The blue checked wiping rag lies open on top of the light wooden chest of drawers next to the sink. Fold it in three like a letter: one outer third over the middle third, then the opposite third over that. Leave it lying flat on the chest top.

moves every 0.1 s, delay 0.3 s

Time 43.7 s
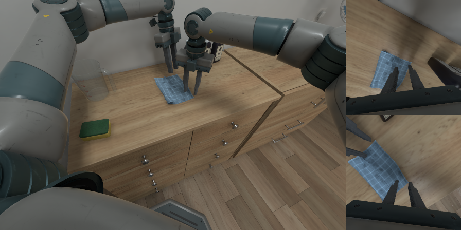C551 R519608369499600499592500461035e582538313 L499605406518597485552503585035e423536359

R501505498 L505508500
R501504498 L504506500500497499500
R501503499500501500500 L503504500
L502503499
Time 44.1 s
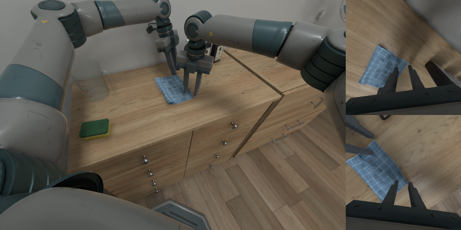C551 R519610369499600499592500461035e583539313 L502609407526596487539502592035e421539359

hold
hold
hold
L500499498
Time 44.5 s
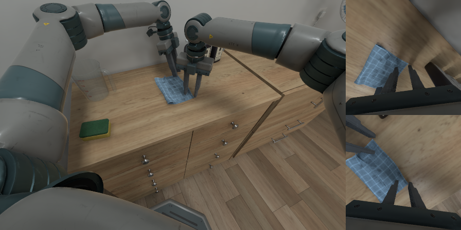C551 R519611369499600499592500460035e582539313 L503611407527595488538501593035e421540359

R500500499 L500500498
R500501499 L499501498
R499502500 L499502498
R499503500 L499503498
R499504500 L500504498
R500505500 L500505498
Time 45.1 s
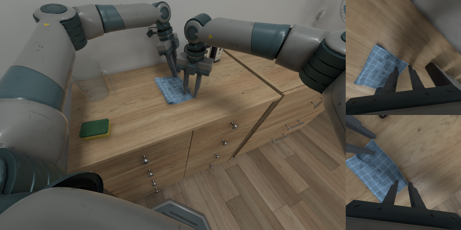C551 R519612369499600499592500460035e582540313 L503612407527595488538501593035e420540359

R500505499 L500504499
R500504499 L500503499
L500502499
hold
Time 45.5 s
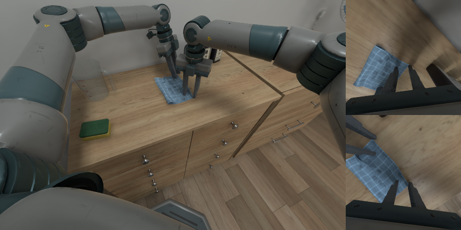C551 R518614370499600499592500460035e582541313 L503614406527595487538501593035e420541359

hold
R500501499500500500497 L500501498500500500497
R499501500
L500501497500500500497
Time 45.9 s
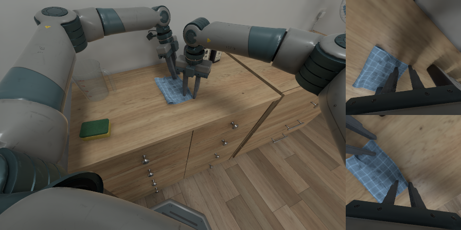C551 R518614370499600499592500460035e581541313 L502614407527595488538501593035e420542359

R499501500500500500497
R499501500 L500501497500500500497
R499501500500500500497 L500501496
R499501501 L500501496500500500497
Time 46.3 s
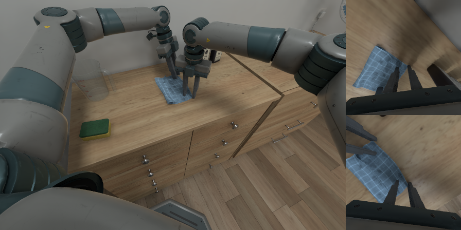C551 R518614370499600499592500460029e581541314 L502614406528595488538501593028e420542359

R500501501500500500497
R500501501 L500501497500500500497
R500501500500500500497 L500501496
R499501500 L501501496500500500497
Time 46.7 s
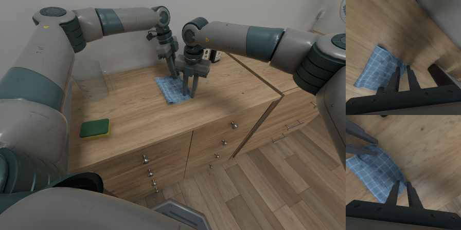C551 R517614371500600499592500460023e580541314 L502614406528595488538501593022e419542359

R499501500500500500497 L501501496
R499501501 L501501496500500501497
R499501501500500500497
L500501496500500500497
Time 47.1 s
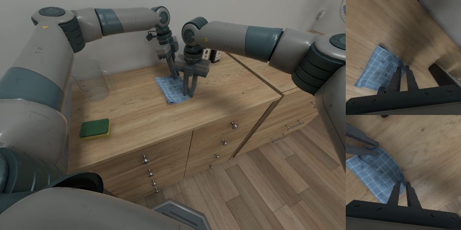C551 R517614371500600499592500460017e579541314 L503614405528595488538500593016e419542359

R499501500501500500497
L500501497499500500497
R500501499500500500497
R500501499 L501501498500500500497
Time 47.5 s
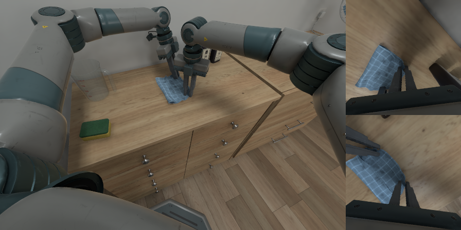C551 R517614372500600499592500460012e579541314 L502614404528595488538500593010e418542359

R500501499500500501497 L500501498500500500500e503499501
hold
hold
R501501499500500500500
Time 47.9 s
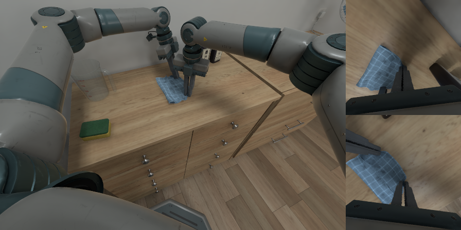C551 R516614372499600499592500461001e579541314 L502614404528595488538501593002e418541359

L500501498500500500507
hold
hold
hold
hold
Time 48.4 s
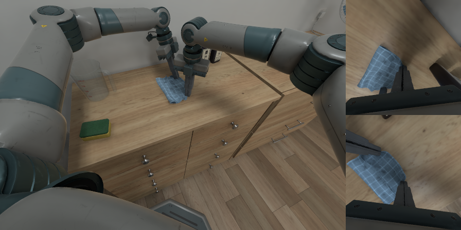C551 R519615368499600499592501461001e581542310 L505614400528595488538501593002e420541354

R501500498
R501499498
R501496498
R501493497
R501491497
R501490497
R501492497
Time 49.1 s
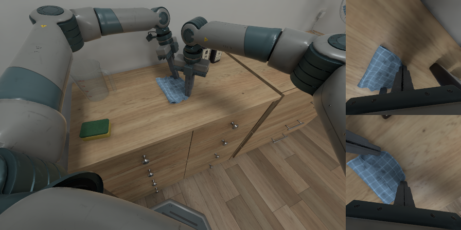C551 R519614367499600499592501461000e582541310 L505614400528595488538501593002e420541354

R501494497
hold
hold
hold
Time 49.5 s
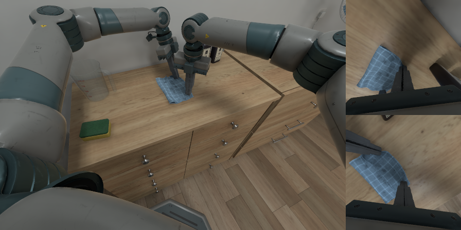C551 R519612367499600499592501461000e582540309 L505614400528595488538501593002e420541354

R500499499500498500540
R501499499500495500540
R501499498500490500540
R501498497500485500517
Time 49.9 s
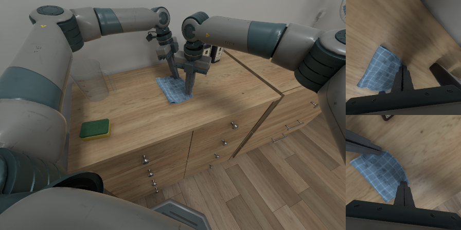C551 R519611367499600499592501461001e582539309 L505614400528595488538501593002e420541354

R501498496500481500500
R501498496500479500500
R501499496500479500500
R502499496500478500500
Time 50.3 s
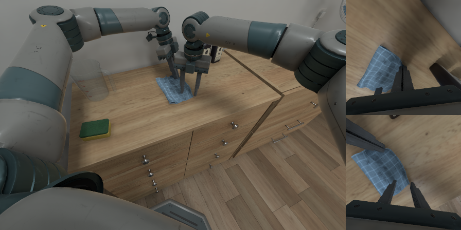C551 R519611366499600499597501476049e583540309 L505614400528595488538501593002e420541354

R502500495500478500500
R502500495500478500500
R501501495500478500500
R501502496500478500500
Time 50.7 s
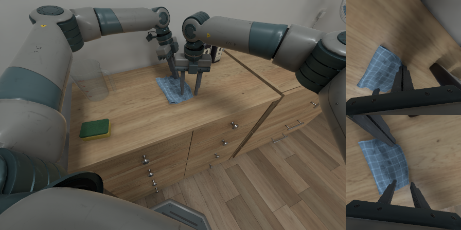C551 R520611365499600499600501502049e584540309 L505614400528595488538501593002e420541354

R501503496500479500500
R501504497500482500500
R501505498500486500500
R501505498500491500500
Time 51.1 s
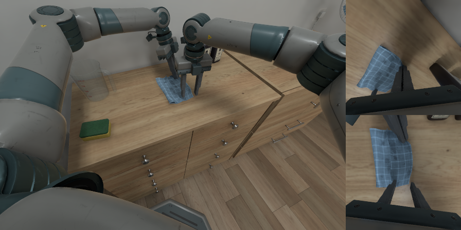C551 R520612364500600499596501529049e585541309 L505614400528595488538501593002e420541354

R501505498500495500500
R500504498
R500503499
R500502499
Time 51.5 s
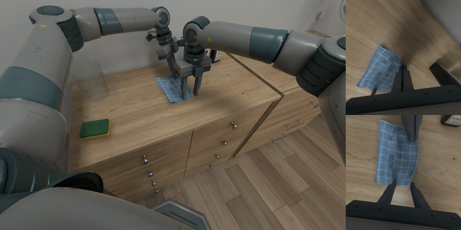C551 R520614364500600499591501541049e585543309 L505614400528595488538501593002e420541354

R500502499
hold
hold
R500501498501500500497
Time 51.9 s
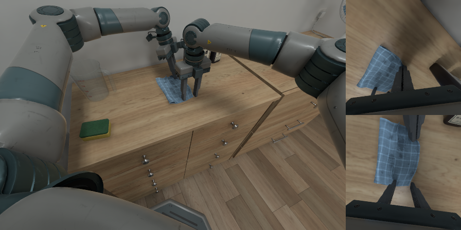C551 R520615364500600499591501542049e585543309 L505614400528595488538501593002e420541354

R499501498
R499501498500500500497
R499501498
R498501498500500500497
hold
R497501498500500500497
